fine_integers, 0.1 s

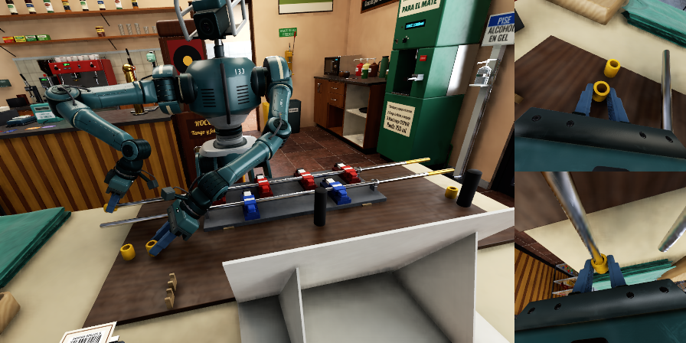R 354 -405 57, 0 -58 -82, 100 0 1, 26. L 553 -241 33, 21 -79 -57, -97 -26 -1, 26. Base. Camera 1057 -37 438, -90 13 -43, 17 98 -7
35398,-40526,5687,18745,18649,-5872,2579,55312,-24097,3298,18834,-14531,9867,2590,0,0,0

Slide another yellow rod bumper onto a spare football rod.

35381,-40123,5609,18768,18700,-5842,42,55326,-24093,3316,18835,-14530,9870,98,-1,20,3
